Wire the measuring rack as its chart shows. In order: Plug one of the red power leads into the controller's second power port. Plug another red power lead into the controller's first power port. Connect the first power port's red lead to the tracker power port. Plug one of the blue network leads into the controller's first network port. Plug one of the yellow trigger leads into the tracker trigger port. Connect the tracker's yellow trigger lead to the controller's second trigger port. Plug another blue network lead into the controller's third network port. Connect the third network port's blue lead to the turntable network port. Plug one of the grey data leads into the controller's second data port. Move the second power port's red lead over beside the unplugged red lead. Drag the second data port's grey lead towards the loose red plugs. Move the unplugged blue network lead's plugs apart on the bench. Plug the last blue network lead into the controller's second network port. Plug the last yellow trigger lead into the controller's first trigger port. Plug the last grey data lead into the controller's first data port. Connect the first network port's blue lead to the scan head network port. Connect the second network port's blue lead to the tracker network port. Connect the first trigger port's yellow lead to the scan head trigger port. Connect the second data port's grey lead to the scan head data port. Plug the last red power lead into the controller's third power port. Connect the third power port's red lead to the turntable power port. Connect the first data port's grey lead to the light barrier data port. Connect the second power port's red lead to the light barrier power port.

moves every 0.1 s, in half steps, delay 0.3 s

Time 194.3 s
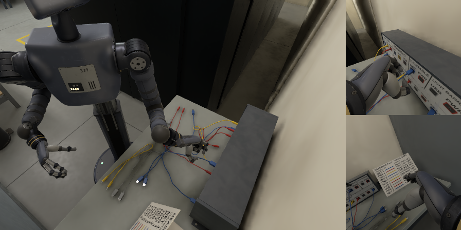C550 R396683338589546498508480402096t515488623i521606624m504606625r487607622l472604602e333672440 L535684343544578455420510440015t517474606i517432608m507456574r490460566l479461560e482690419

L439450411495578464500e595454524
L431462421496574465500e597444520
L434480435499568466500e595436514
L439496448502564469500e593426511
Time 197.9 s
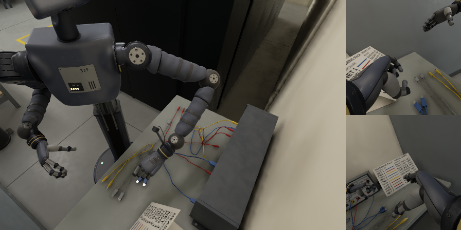C550 R396683338589546498508480402096t515488623i521606624m504606625r487607622l472604602e333672440 L464705337450586492559541569015t517474606i517432608m507456574r490460566l479461560e543637414

L510540587505590476500e478490414
L542534573507586472500e478482417
L565526557508580471500e477476422
L579518539510572470500e477472430
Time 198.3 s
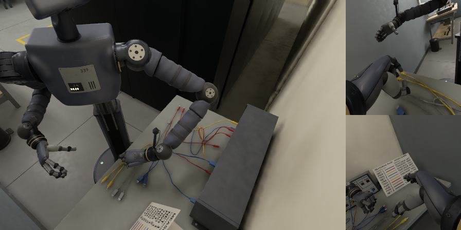C550 R396683338589546498508480402096t515488623i521606624m504606625r487607622l472604602e333672440 L451713356461590521591535523015t517474606i517432608m507456574r490460566l479461560e539640396

L584510522509560468500e479470438
L580502510508550471500e482470449
L570494503508540474500e484472459
L554492499506528481500e488478471
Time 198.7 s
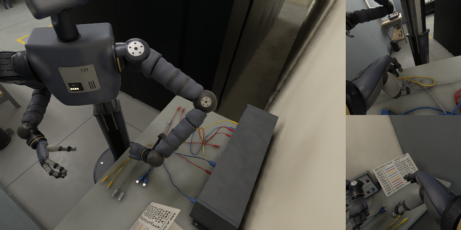C550 R396683338589546498508480402096t515488623i521606624m504606625r487607622l472604602e333672440 L466720372503592539590514460015t517474606i517432608m507456574r490460566l479461560e534636380

L533494498503518488500e492488483
L514498499502508493500
hold
hold
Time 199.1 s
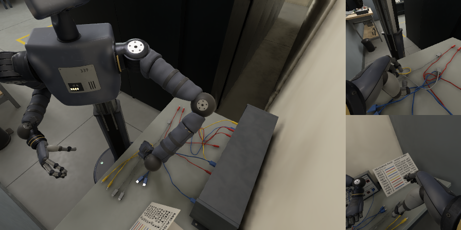C550 R396683338589546498508480402096t515488623i521606624m504606625r487607622l472604602e333672440 L482720373531587538576502435015t517474606i517432608m507456574r490460566l479461560e531630372

L515504516495486504500
L531510534492472506500
L545516551489460508500
L554518562484452509500
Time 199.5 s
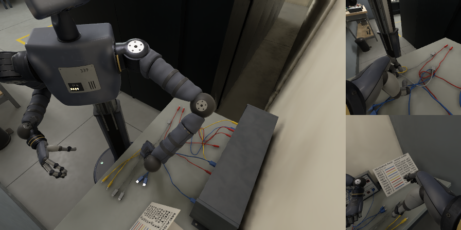C550 R396683338589546498508480402096t515488623i521606624m504606625r487607622l472604602e333672440 L484719373535585538573500432015t517474606i517432608m507456574r490460566l479461560e531629371

L556518565480450510500
L553520565479452508500
L551520562478452507500
L547518560478454504500
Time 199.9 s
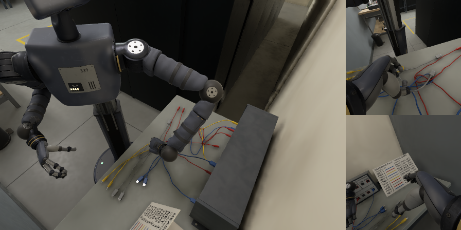C550 R396683338589546498508480402096t515488623i521606624m504606625r487607622l472604602e333672440 L491722381523589539587500450015t517474606i517432608m507456574r490460566l479461560e542626391

L539514548481464502500
L526512535486474501500
L516508518493486500500
L508502507497494500500
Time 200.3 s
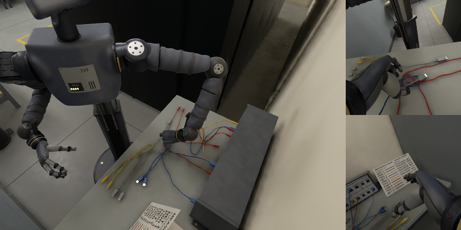C550 R396683338589546498508480402096t515488623i521606624m504606625r487607622l472604602e333672440 L503727396503596527599500489015t517474606i517432608m507456574r490460566l479461560e547619419

L501500502
hold
hold
hold
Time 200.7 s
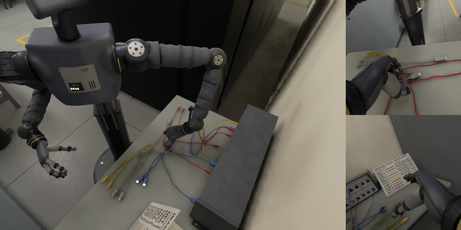C550 R396683338589546498508480402096t515488623i521606624m504606625r487607622l472604602e333672440 L507729401500598521600500502015t517474606i517432608m507456574r490460566l479461560e547616427

L497520512500498500500t500498499i500502499
L491542524t500496499i501504498m500500498r500500498l500500498
L490548527t500499500i500501500m500500501r500499500l500501500
L493544520498498501500r500500501
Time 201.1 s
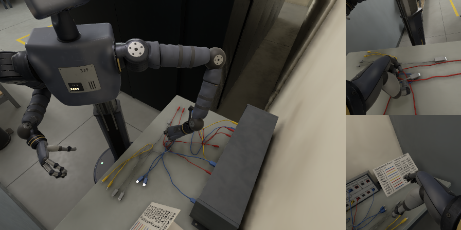C550 R396683338589546498508480402096t515488623i521606624m504606625r487607622l472604602e333672440 L507729401500598520600500502015t517474606i517432608m507456574r490460566l479461560e547616427

L496538511r500500501l500500501
L497528502
L499514498
hold
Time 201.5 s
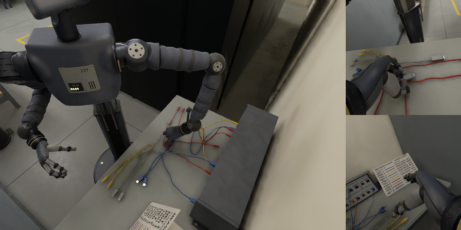C550 R396683338589546498508480402096t515488623i521606624m504606625r487607622l472604602e333672440 L505738406499598520600500504012t517472606i517434607m507456574r490460566l479461559e547621423

L500500500
Lt500496500i500504500
Lt500495500i500505500
hold
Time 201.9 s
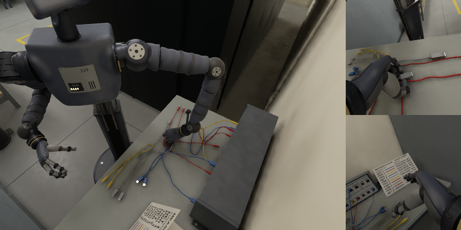C550 R396683338589546498508480402096t515488623i521606624m504606625r487607622l472604602e333672440 L505742406499598520600500504013t517473606i517433608m507456575r490460566l479461560e547624420

Li500505500
Li500505500
Lt500502500i500501500
Lt501491496i502510495m500500498r500500498l500500499
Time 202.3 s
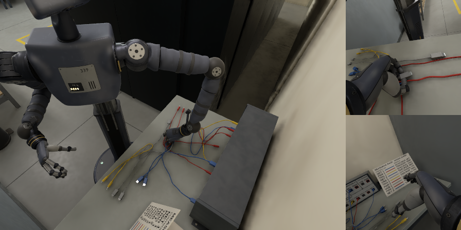C550 R396683338589546498508480402096t515488623i521606624m504606625r487607622l472604602e333672440 L505742406499598520600500504007t517469606i518438608m507456575r490460566l479461560e547624420

Lt503481490i504518488m500500497r500500497l500500497
Lt503475486i505523484m500500497r500500497l501500497
Lt503476485m500500497r500500497
Lt503475484m500500497r500500497l501499498
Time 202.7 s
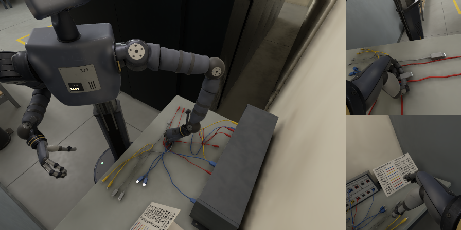C550 R396683338589546498508480402096t515488623i521606624m504606625r487607622l472604602e333672440 L505742406499598520600500504005t517468606i518440608m507456573r490460565l479461559e547624420

Li505524482m500500497r500500497l500500498
Lm500500497r500500497l500500498
L500496500m500500497r500500497l500500498
L500470500503504500500
